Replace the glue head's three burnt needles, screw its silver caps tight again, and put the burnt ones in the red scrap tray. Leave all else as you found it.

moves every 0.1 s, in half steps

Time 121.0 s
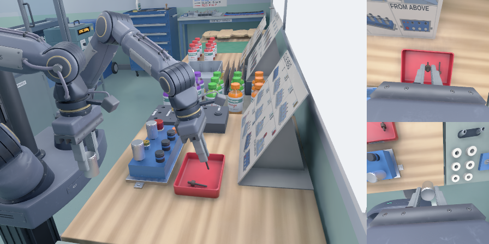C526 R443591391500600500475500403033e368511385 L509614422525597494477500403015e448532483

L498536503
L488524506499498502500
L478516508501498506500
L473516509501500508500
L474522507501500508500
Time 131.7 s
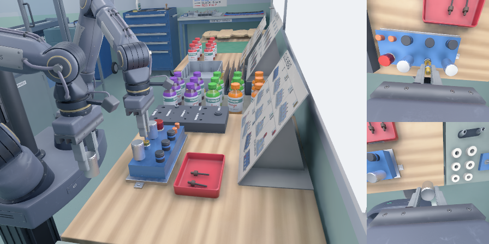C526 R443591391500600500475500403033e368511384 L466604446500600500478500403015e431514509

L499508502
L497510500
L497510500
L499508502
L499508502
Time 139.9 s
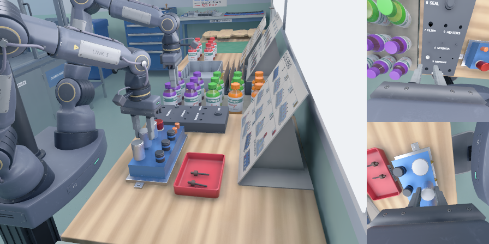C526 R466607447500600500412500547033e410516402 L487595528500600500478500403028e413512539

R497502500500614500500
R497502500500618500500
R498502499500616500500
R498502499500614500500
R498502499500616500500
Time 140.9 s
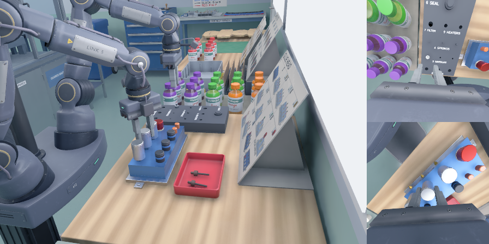C526 R466607447500600500584500554033e404512415 L487595528500600500478500403028e413512539

R498502499500614500500
R498502499500618500500
R498502499500616500500
R498502499500614500500e493500528
R498502499500612500500
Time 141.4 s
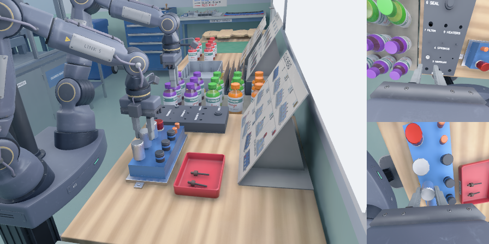C526 R466607447500600500589500455033e401511423 L487595529500600500478500403028e413512539

R498502499500594500500
R498502499500570500510
R498502499500540500500
hold
hold
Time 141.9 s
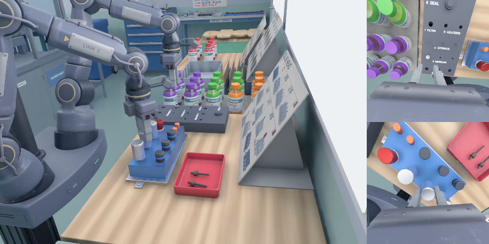C526 R466607447500600500554500416033e399511427 L487595529500600500478500403028e413512539

hold
R496500499
R496498499500494500500
R497498500500462500500
R498498499500424500500
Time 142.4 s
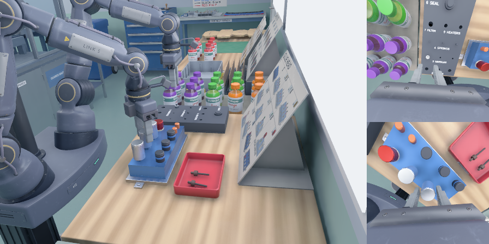C526 R466607447500600500563500422043e400511427 L487595529500600500478500403028e413512539

R498498499500398500500
R497498498500390500500
R498498499500386500500
R498500499502384501500
R498500499502386501500
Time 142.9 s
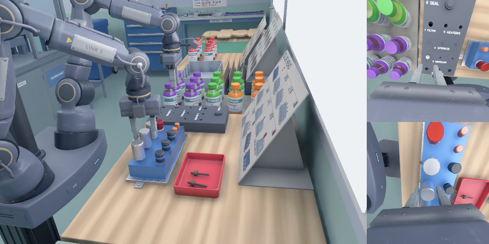C526 R466607447500600500600500509043e403512418 L487595529500600500478500403028e413512539

R498498499500384500500
R496498499500386500500
R496498499500386500500
R498500499502384501500
R498500499502386501500
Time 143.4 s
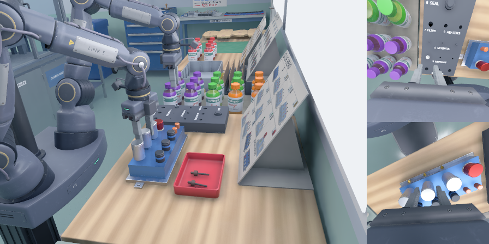C526 R466607447500600500543500591043e406513411 L487595529500600500478500403028e413512539

R498500499500384500500
R497498500500386500500
R497498500500386500500
R498500499500386500500
R497500498500386500500
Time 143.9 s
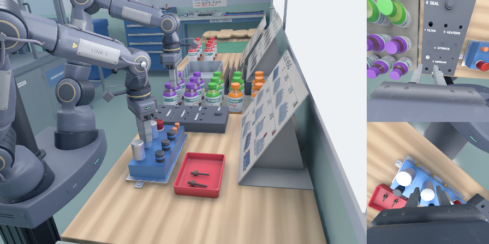C526 R466607447500600500444500583043e409515404 L487595529500600500478500403028e413512539

R497500498502384501500
R498498499502384501500
R498498499500386500500
R497498500501386498500
R497500500501386498500
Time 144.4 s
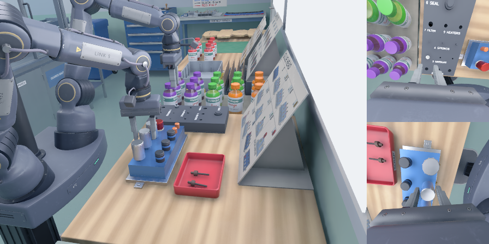C526 R466607447500600500400500493043e412518398 L487595529500600500478500403028e413512539

R498500499500384500500
R498500499500386500500
R498498499500386500500
R498498499500382500500
R498500499500386500500
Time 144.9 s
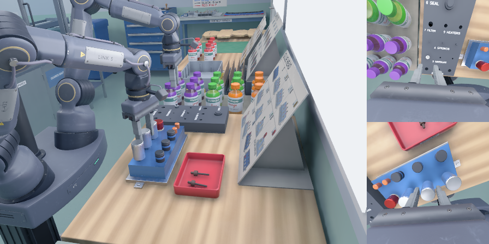C526 R466607447500600500456500410043e416523392 L487595528500600500478500403028e413512539

R497500500500384500500
R497498500500386500500
R497498500502388501500
R498500499502406501500
R498500499501434498500
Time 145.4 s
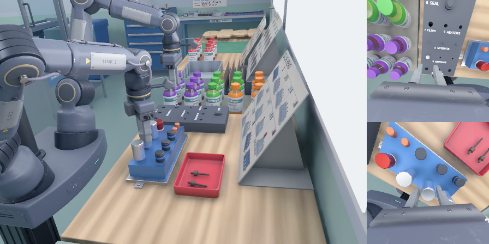C526 R466607447500600500551500414043e421528386 L487595528500600500478500403028e413512539

R498500499501462498500
R497498500500486500500
hold
hold
R497498498500502500460
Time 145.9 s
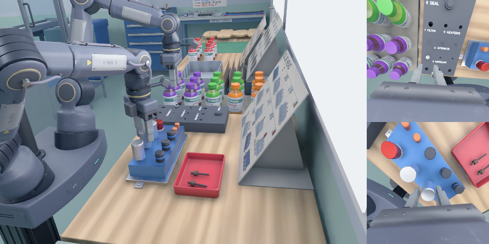C526 R466607447500600500565500424043e421529385 L487595528500600500478500403028e413512539

R497498498500500500460
R498500499500500500460
hold
hold
R497498500500500500466
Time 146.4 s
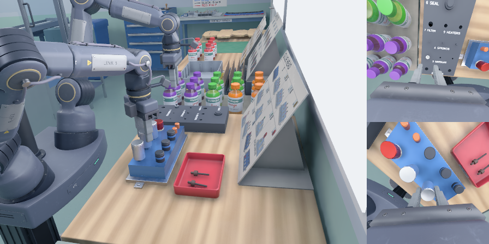C526 R466607447500600500564500423033e421529385 L487595528500600500478500403028e413512539

R497498500500506500500
R497498500500538500500
R497498500500576500500
R497498500500600500500
R497498500498610499500
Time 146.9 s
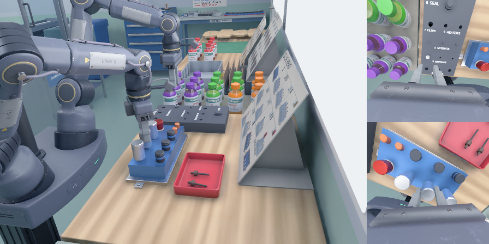C526 R466608447500600500523500403033e419526388 L487595528500600500478500403028e413512539

R497498500498612499500
R497498500498614499500
R498498499498614499500
R498498499498614499500
R498498499498616499500
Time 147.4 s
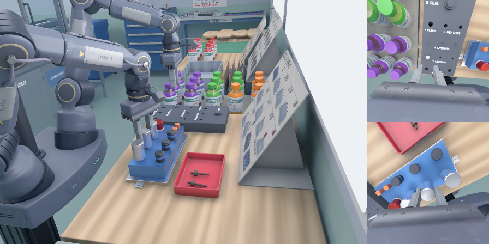C526 R466608447500600501428500430033e415521394 L487595528500600500478500403028e413512539

R498498499497616500500
R497498500499616502500
R497498500499614502500
R497498500499616502500
R497498500499616502500
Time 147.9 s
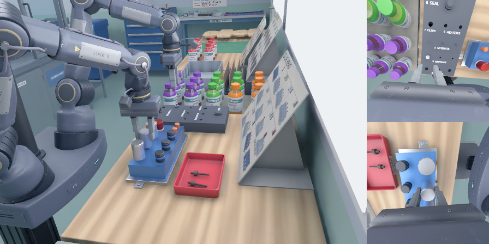C526 R466608447500600500404500527033e411517400 L487595528500600500478500403028e413512539

R497498500499616502500
R497498500499616502500
R497498500499616502500
R497498500499616502500
R497498500500614500500
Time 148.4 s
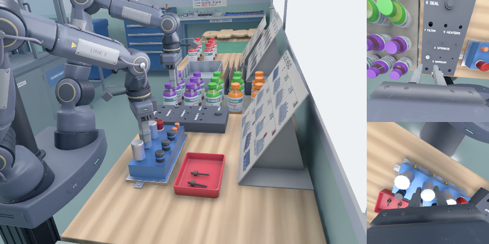C526 R466608447501600500475500597033e408514407 L487595528500600500478500403028e413512539

R497498500500616500500
R498498499502614501500
R497498500502614501500
R497498500500616500500
R497498500500614500500e494496521
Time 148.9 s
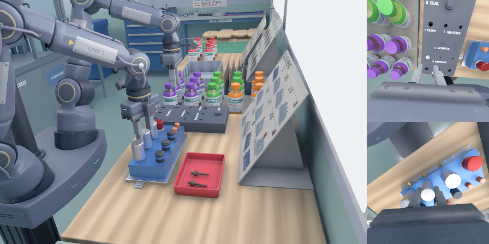C526 R466608447500600500571500571033e405512414 L487595528500600500478500403028e413512539

R497498500500616500500
R498498499500616500500
R498498499500616500500
R498498499500618500500
R498498499500614500500
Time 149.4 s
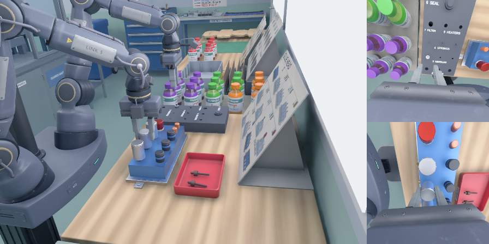C526 R466608447500600500597500475033e402511421 L487595529500600500478500403028e413511539

R498498499500612500500
R498498499500594500500
R498498499500570500510
R498498499500538500500
hold
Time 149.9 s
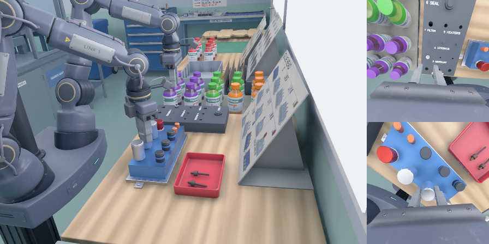C526 R466608447500600500555500417034e400511428 L487595529500600500478500403028e413511539

hold
R496500499500494500500
R496500499500462500500
R497498498500424500500
R497498498500398500500
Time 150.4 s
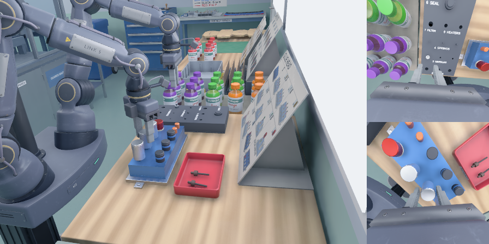C526 R466608447500600500575500434043e401511425 L487595529500600500478500403028e413511539

R498498499500390500500
R498500499500386500500
R498500499502384501500
R498498499502386501500
R498498499501384498500
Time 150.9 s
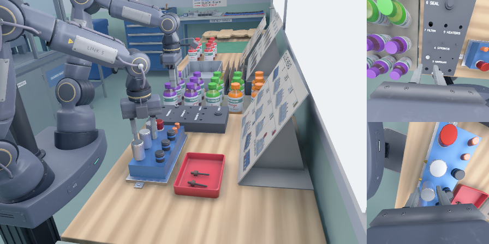C526 R466608447499600500596501529043e404512417 L487595529500600500478500403028e413511539

R497498500501384498500
R496498499500386500500
R498498499500384500500
R498500499500386500500
R498500499500388500500
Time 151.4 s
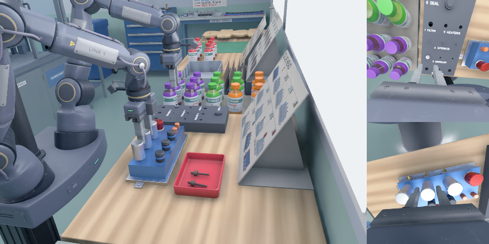C526 R466608447501600500524500597043e407513409 L487595529500600500478500403028e413511539

R496500499500384500500
R496498499500386500500
R498498499500384500500
R498498499500382500500
R498500499499386502500
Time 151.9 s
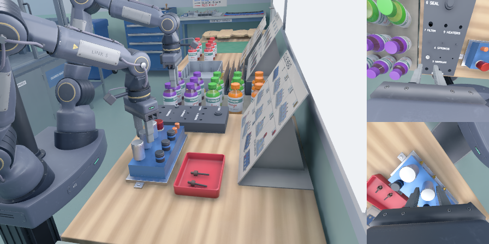C526 R466608447500600500427500568043e410516402 L487595529500600500478500403028e413511539

R498500499499386502500
R497500500500386500500
R497498500501386498500
R498498499500384500500
R498500499500384500500
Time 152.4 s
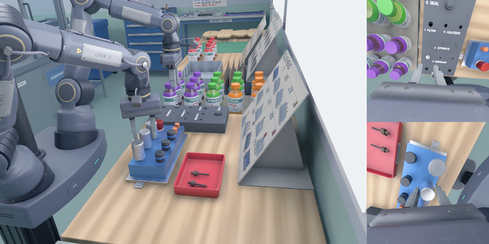C526 R466608447500600500404500472043e414519396 L487595528500600500478500403028e413511539

R498500499500384500500
R497500498500384500500
R498498499500386500500
R497498500502384501500
R497498500502386501500
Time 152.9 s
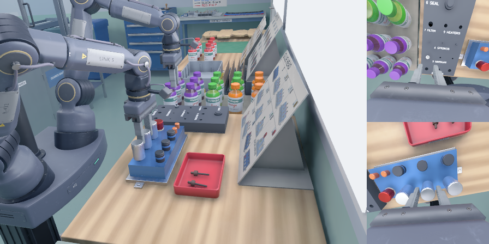C526 R466608447500600500476500403043e418524390 L487595528500600500478500403028e413511539

R498500499500386500500
R498500499500388500500
R498500499500404500500
R498498499501432498500
R497498500501464498500
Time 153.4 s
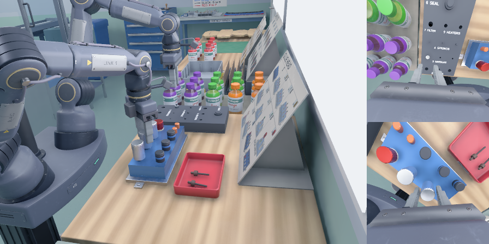C526 R466608447500600500560500420043e421529385 L487595528500600500478500403028e413511539

R497498500500488500500
hold
R498500499500500500460
R497500498500500500460
R497498498500500500460
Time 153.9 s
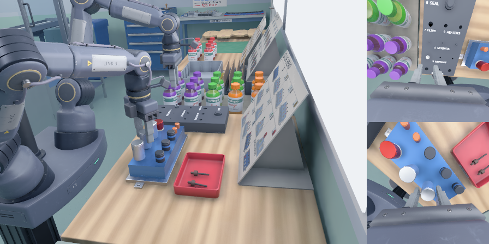C526 R466608447500600500565500424043e422529385 L487595528500600500478500403028e413511539

R497498500
hold
R497500500500500500490
R497500500500500500490
R497500500500500500490
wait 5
R497500500500546500500
R497500500500594500500
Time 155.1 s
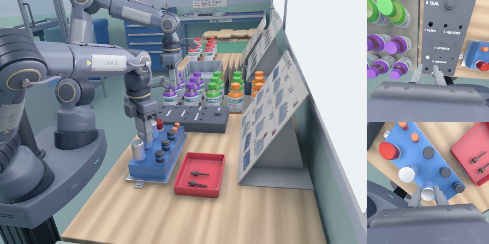C526 R466608447500600500555500417032e421528386 L487595528500600500478500403028e413511539

R497500500500614500500
R498500499500616500500
R498500499500616500500
R498500499500614500500
R498500499500616500500
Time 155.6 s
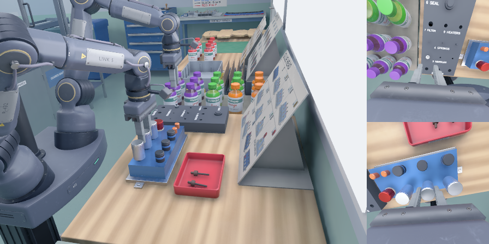C526 R466608447500600500456500410032e416522392 L487595529500600500478500403028e413511539

R498500499500616500500
R498500499500616500500
R498500499498616499500
R498500499500614500500
R497500498500614500500
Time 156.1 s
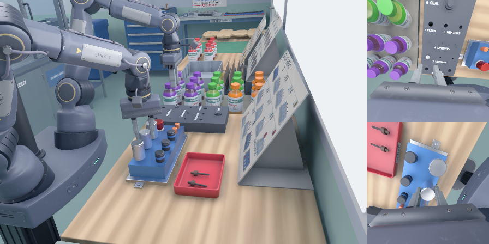C526 R466608447500600501400500492032e412518398 L487595529500600500478500403028e413511539

R497500498499616502500
R497500498499616502500
R497500498499616502500
R497500498499616502500
R497500498499618502500
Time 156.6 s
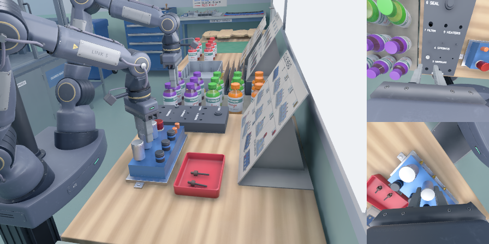C526 R466608447500600500443500582032e409515404 L487595529500600500478500403028e413511539

R496500499499616502500
R496500499499614502500
R496500499499614502500
R496500499500616500500e494496521
R496500499500614500500
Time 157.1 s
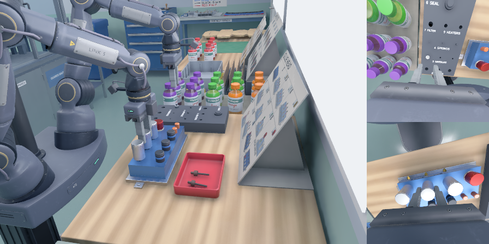C526 R466608447501600500544500590032e406513411 L487595529500600500478500403028e413511539

R496500499502612501500
R496500499500616500500
R497500500500614500500
R497500500502614501500
R497500500500610500500
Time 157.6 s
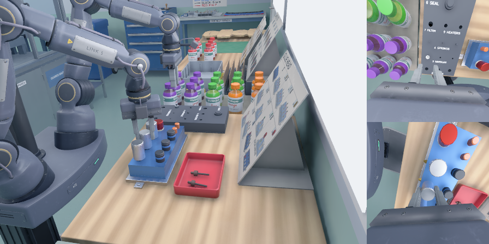C526 R466608447500600500600500509032e403512418 L487595529500600500478500403028e413511539

R497500500500598500500
R497500500500584500500
R497500500500570500500
R497500500500554500500
R497500500500538500500
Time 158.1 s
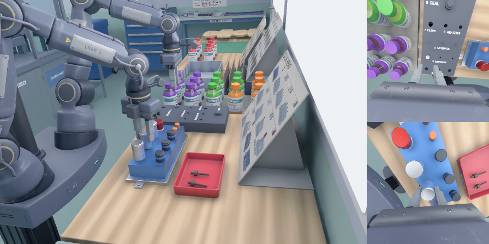C526 R466608447500600500582500442032e401511424 L487595528500600500478500403028e413511539

R498500499500522500500
hold
hold
R498500499500506500514
hold
hold
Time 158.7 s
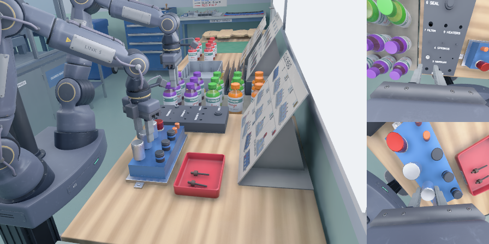C526 R466608447500600500577500436038e401511425 L487595529500600500478500403028e413511539

hold
hold
hold
R496496499
R496482499
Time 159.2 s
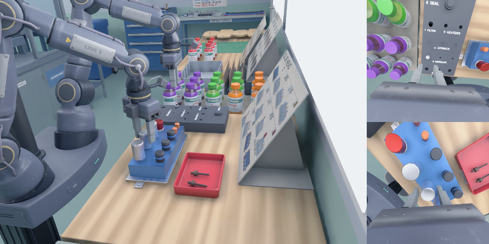C526 R466608447500600500576500435047e401511425 L487595529500600500478500403028e413511539

R498464499
R500452500
R501452506500502500503
R503466522500504500500
R506482541500506500504
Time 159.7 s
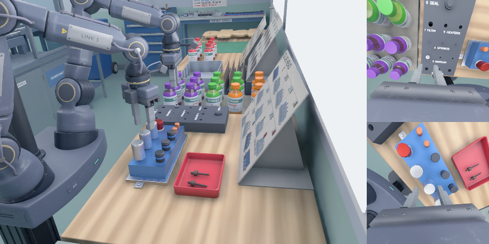C526 R467598450500600500574500433051e398510424 L487595528500600500478500403028e413511539

R511496554500508500500
R514502557500508500500
R510502546500506500500
R505502529
R500500513501502498500
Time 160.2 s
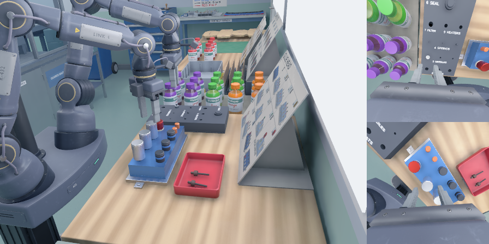C526 R469598462500600500571500429051e401513432 L487595529500600500478500403028e413511539

hold
hold
hold
R498522499500506500497
R498544499500512500495
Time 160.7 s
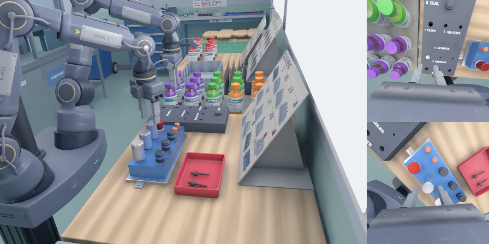C526 R469601462500600500569500427051e402513433 L487595529500600500478500403028e413511539

R498548499500512500500
R498536499500510500500
R497520498
R497506498
hold
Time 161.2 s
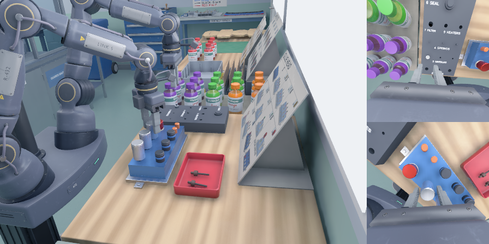C526 R469608462500600500564500423046e404515436 L487595529500600500478500403028e413511539

R498498499501500498460
R498498499501500498460
R500498497500500500467
hold
hold
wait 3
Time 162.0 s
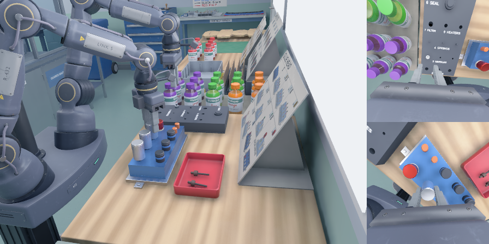C526 R469608462500600500564500423032e404515436 L487595529500600500478500403028e413511539

R500498497500462500500
R500498497500422500500
R500498497500396500500
R500498497500388500500
R500498497500382500500
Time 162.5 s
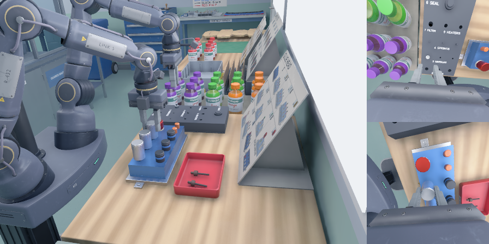C526 R469608462500600500598500479032e407515430 L487595529500600500478500403028e413511539

R500498497500384500500
R500498497502384501500
R500498497502384501500
R498498499500382500500
R498498499500384500500
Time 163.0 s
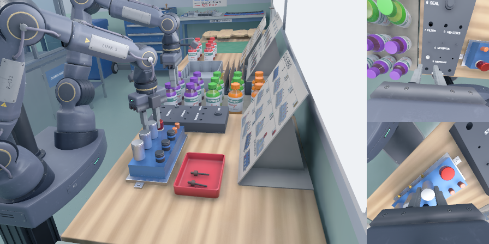C526 R469608462500600500567500574032e411516421 L487595529500600500478500403028e413511539

R500498497500384500500
R500498497500382500500
R500498497500386500500
R500498497500386500500
R500498497500384500500
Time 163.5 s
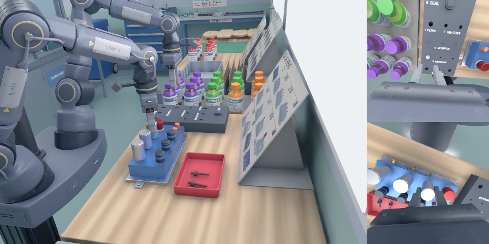C526 R469608462500600500470500595032e415518414 L487595529500600500478500403028e413511539

R500498497500386500500
R500498497500384500500
R500498497500384500500
R500498497500382500500
R500498497500384500500
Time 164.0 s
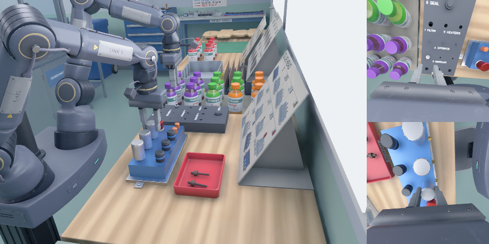C526 R469608462500600500402500522032e420521407 L487595529500600500478500403028e413511539

R500498497500386500500
R500498497500386500500e524524473
R500498497500384500500
R500498497500384500500
R500498497500384500500
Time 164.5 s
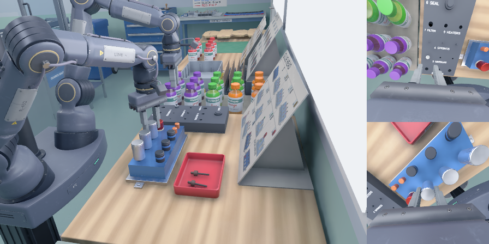C526 R469608462500600500432500426032e425527401 L487595529500600500478500403028e413512539

R500498497500386500500
R500498497500386500500
R500498497500384500500
R500498497500384500500
R500498497500386500500
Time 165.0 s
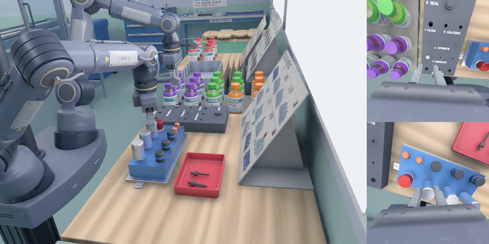C526 R469608462500600500529500404032e430533396 L487595529500600500478500403028e413512539

R500498497500408500500
R500498497500432500511
R500498497500464500500
R498498499500486500500
hold
